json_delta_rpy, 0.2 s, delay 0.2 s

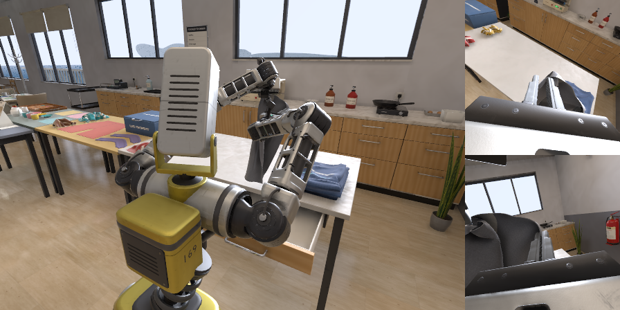R 627 -74 1246, 94 -26 24, -27 -96 0, 2. L 603 32 1312, 80 38 -47, 43 -90 0, 16. Base. Camera -377 -366 1448, 81 45 -37, 49 -87 1

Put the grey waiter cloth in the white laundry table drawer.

{"right": {"position": {"x": 0.7, "y": 5.2, "z": 1.8}, "grip": 0.00}, "left": {"position": {"x": -0.1, "y": 0.0, "z": 0.5}, "grip": 0.36}}
